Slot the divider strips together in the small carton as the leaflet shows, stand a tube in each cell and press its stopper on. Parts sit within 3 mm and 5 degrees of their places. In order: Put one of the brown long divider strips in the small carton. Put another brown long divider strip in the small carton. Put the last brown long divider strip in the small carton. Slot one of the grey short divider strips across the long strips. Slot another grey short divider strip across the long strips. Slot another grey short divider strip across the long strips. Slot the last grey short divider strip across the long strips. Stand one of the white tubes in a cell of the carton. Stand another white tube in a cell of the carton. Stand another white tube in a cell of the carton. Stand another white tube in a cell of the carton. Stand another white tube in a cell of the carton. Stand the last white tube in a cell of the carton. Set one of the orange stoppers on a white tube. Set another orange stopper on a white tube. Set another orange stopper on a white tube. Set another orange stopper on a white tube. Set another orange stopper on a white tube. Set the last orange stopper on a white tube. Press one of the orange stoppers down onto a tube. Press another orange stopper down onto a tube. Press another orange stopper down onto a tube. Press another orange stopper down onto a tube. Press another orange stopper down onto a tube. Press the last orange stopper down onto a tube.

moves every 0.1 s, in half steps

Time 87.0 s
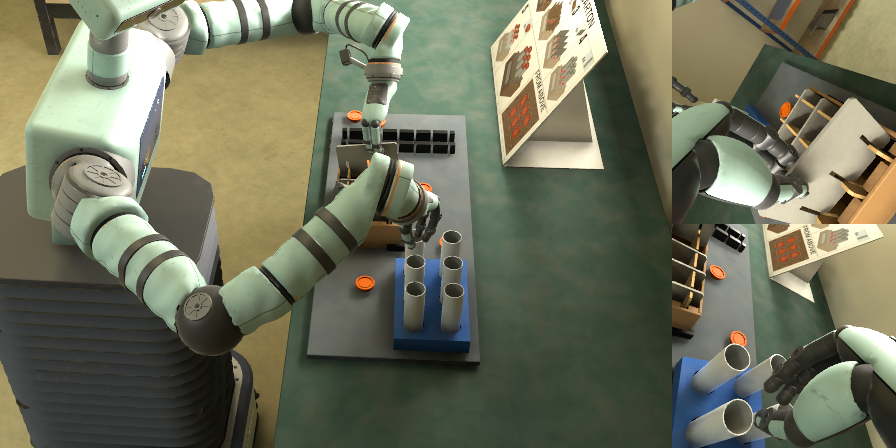C543 R519743503500600500565500576012t513527604i520552606m505552605e447726448 L505753572510599493521505598000t512466605i520454605m505456606e472733656

L504506500501500513500
L511510500500500515500
L508512501501500513500
L504506501
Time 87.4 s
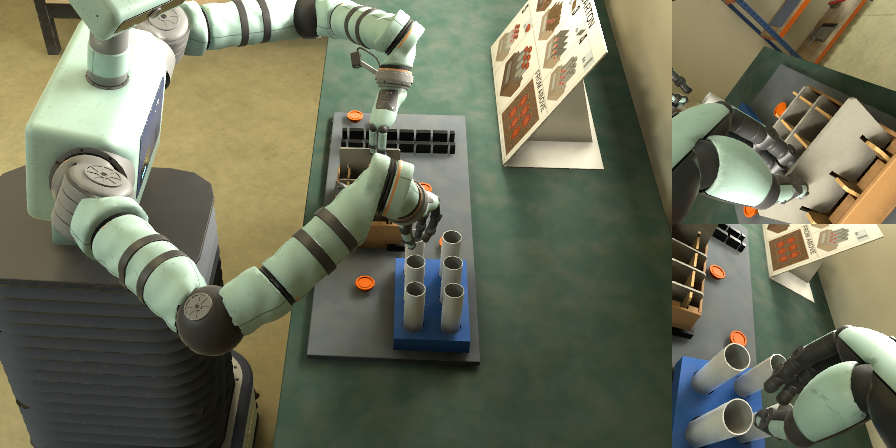C543 R519743503500600500565500576012t513527604i520552606m505552605e447726448 L507756572499600494521506598000t512466605i520454605m505456606e473734653

L499500502499500502500
hold
L497496501
hold
hold
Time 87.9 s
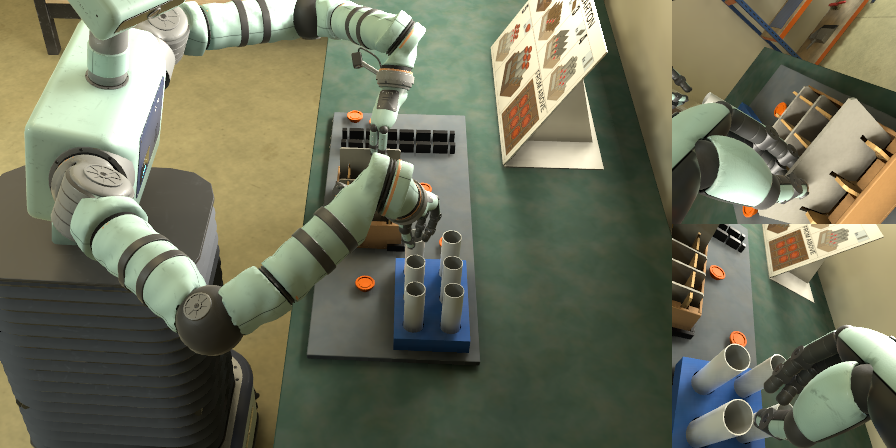C543 R519743503500600500565500576012t513527604i520552606m505552605e447726448 L507756572499600493521507598000t512466605i520454605m505456606e473734653

hold
L498498499
hold
hold
hold
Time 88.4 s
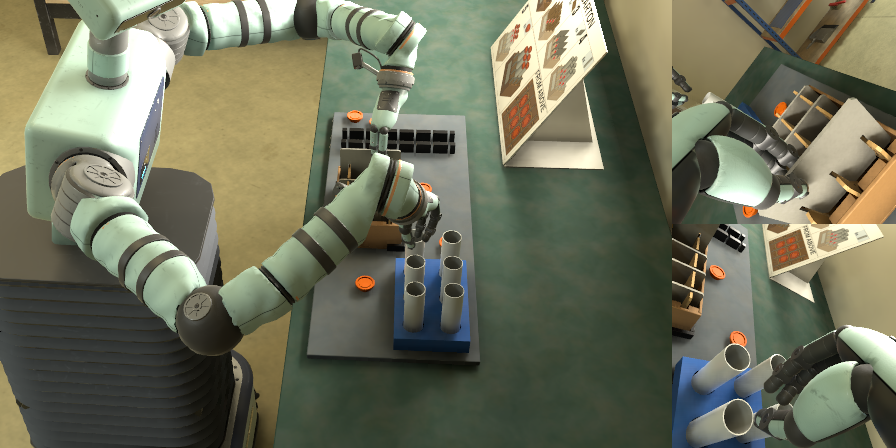C543 R519743503500600500565500576012t513527604i520552606m505552605e447726448 L507756571499600493521507598000t512466605i520454605m505456606e474734653

L499506502
L499518502
L497530501502498501500
L497534501
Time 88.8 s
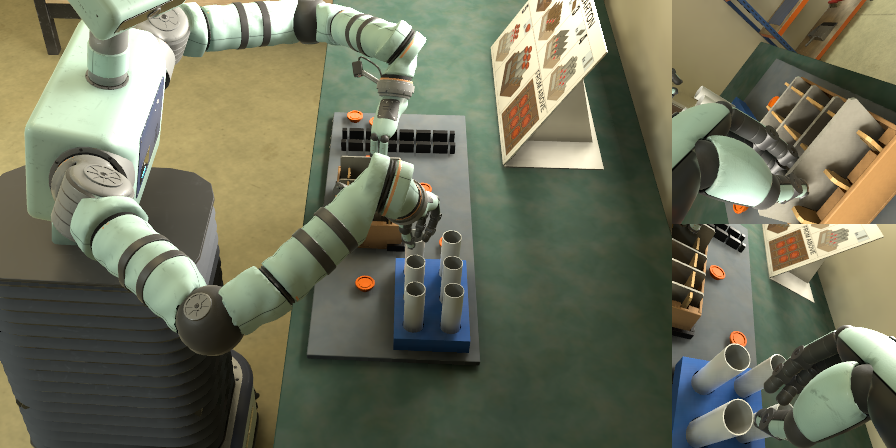C543 R519743503500600500565500576012t513527604i520552606m505552605e447726448 L508762572498600494520506598000t512466605i520454605m505456606e473737653

L497530501
L497524503
hold
L497500501
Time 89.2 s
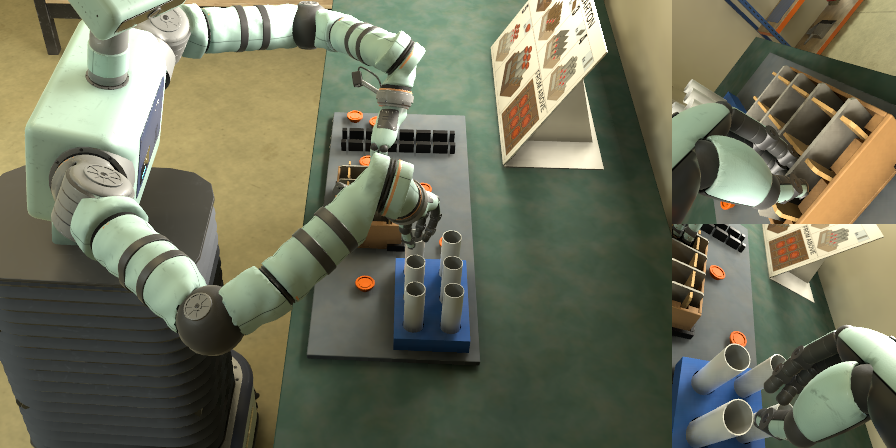C543 R519743503500600500565500576012t513527604i520552606m505552605e447726448 L507766572498600494520506598000t512466605i520454605m505456606e472740653

hold
hold
R497504501500504500500t500497500i500503499m500503500 Lt500493497i500503499m500504498
R497512501500508500500t500491500i500508499m500509500 Lt500498499i500501499m500501499
R497518501500514500500t500487500i500513500m500513500 L499496502t500501500i500499500m500499500
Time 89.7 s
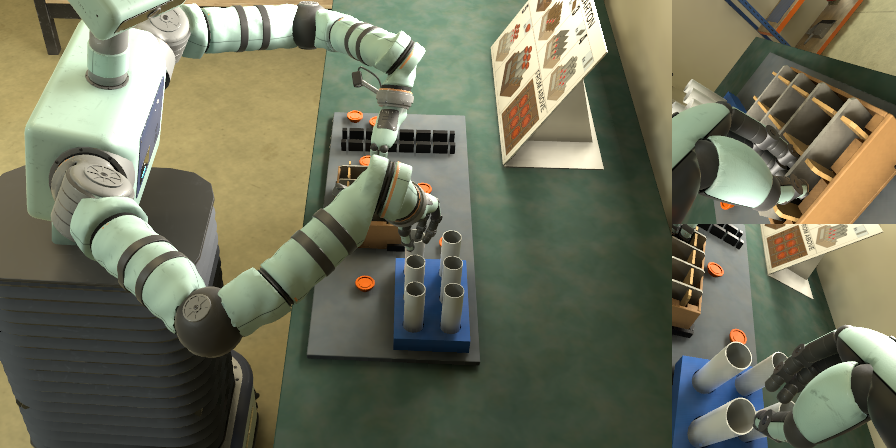C543 R519744503500600500568500574019t513524604i520555605m505555605e447727448 L507766572498600494520506598000t512467605i520454605m505456606e472740653

R497522501500520500500 L497494501t500501500i500498500m500499500
R497520501500514500500 L497482501t500502500i500498500m500498500
R497514501500506500500 L499466502t500502500i500497500m500497500
R497506501 L502446507502496501500t500506500i500494500m500494500
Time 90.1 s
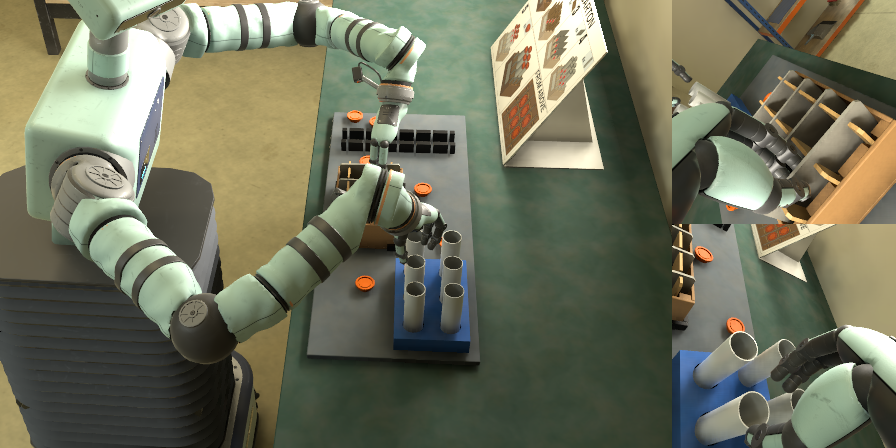C543 R519749503500600500575500566039t513514604i520565605m505565605e445728447 L508763572498600494520506598004t512469605i520451605m505453606e473738653

R497500501 L506432517502492501500i500496500
L520434542503484499500t500503499i500499500
L535446565503478499500
L542456579503478499500
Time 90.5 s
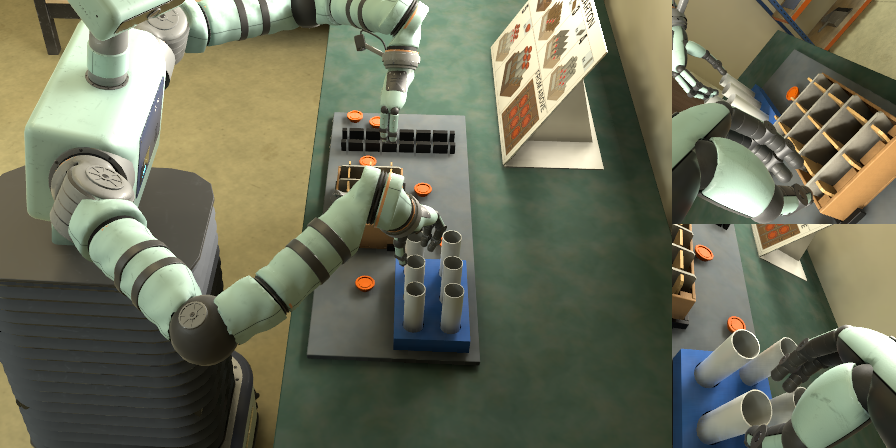C543 R519750503500600500575500566039t513514604i520565605m505566605e445728447 L513750580499600496508504600013t512473604i520448605m505448606e472729657

L544462584503478499500
L543464583504478500500m500500499
L543464581504480500500
L542470579504478500500
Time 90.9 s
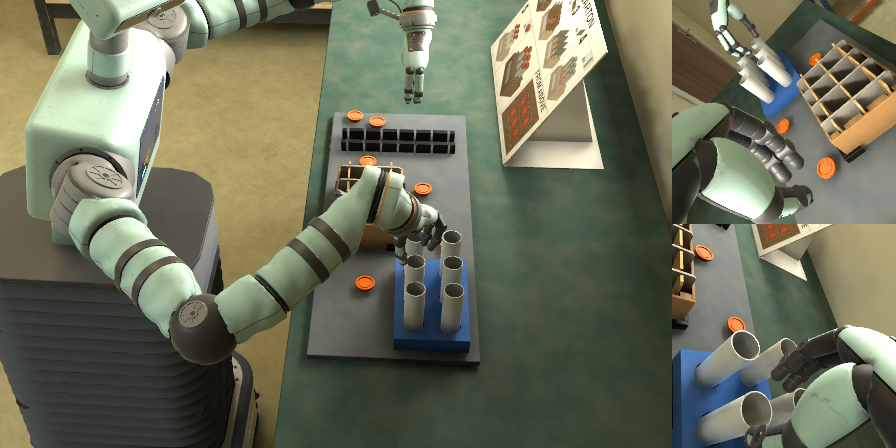C543 R519750503500600500575500566039t513514604i520565605m505566605e445728447 L523742599500600498492502600012t512473604i520448605m505449605e468723663

L538482573504478500500
L525502551503484499500
L510518523503492499500
L502514507503496499500
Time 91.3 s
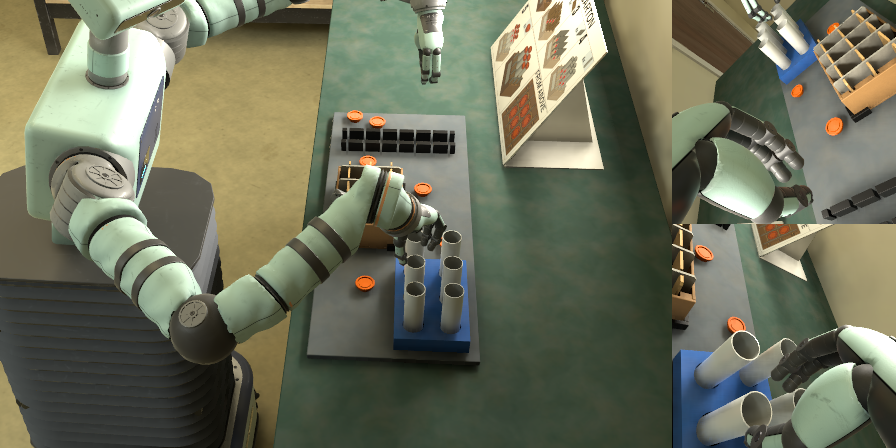C543 R519750503500600500575500566039t513514604i520565605m505566605e445728447 L529742610500600500480500598012t512473604i520448605m505448605e467722666

hold
L496496499500500500500
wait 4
R498498499
hold
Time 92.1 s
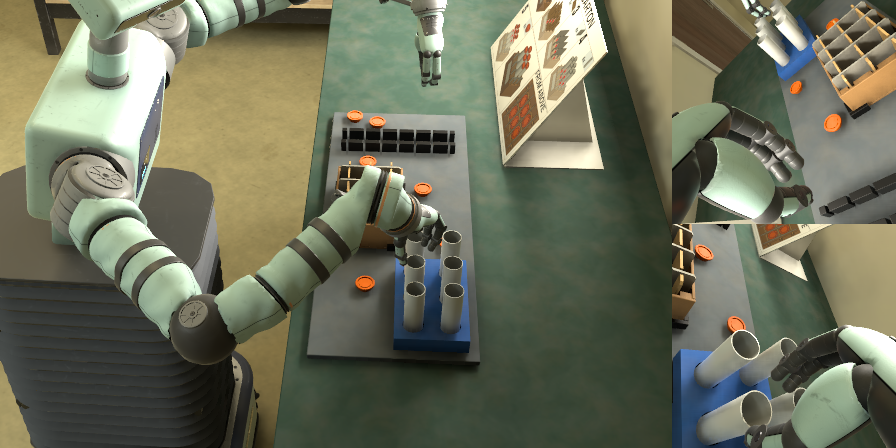C543 R519750503500600500575500566039t513514604i520565605m505566605e445728447 L529743610500600500479500598012t512473604i520448605m505448605e467722666

R498496499
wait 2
R497510501
R497522501498502499500
R497526501
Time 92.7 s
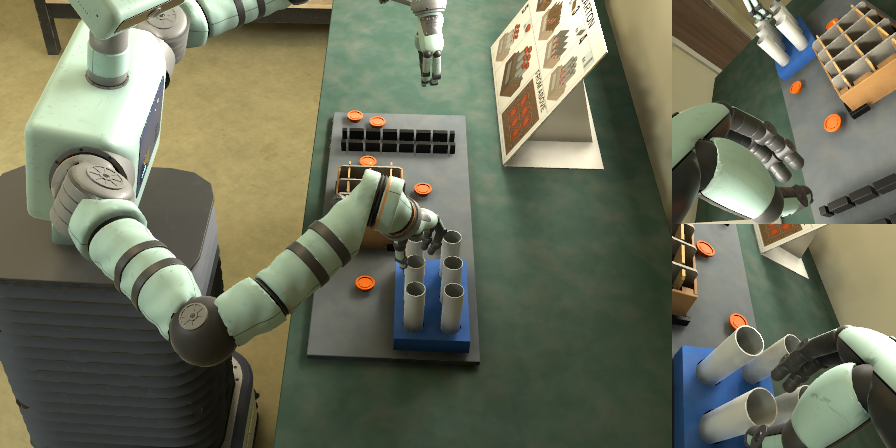C543 R519752503500600500575500566039t513513604i520565605m505566605e445730446 L529743610500600500479500598012t512473604i520448605m505448605e467722666

R497524501
R497514501
hold
hold
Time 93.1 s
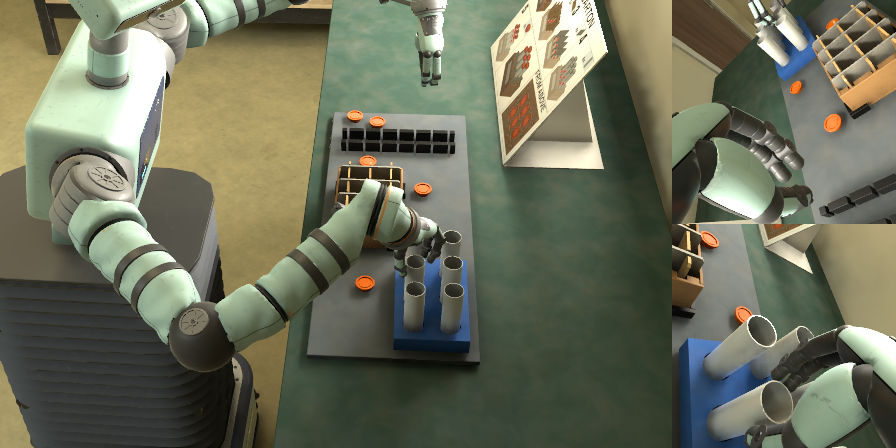C543 R519756503500600500575500566039t513513604i520565605m505566605e444732446 L529743610500600500479500598012t512473604i520448605m505448605e467722666

hold
Rt501508500i498497500m498497501
hold
Rt501508501i499497501m498496501
Rt500504500i499497500m499495500
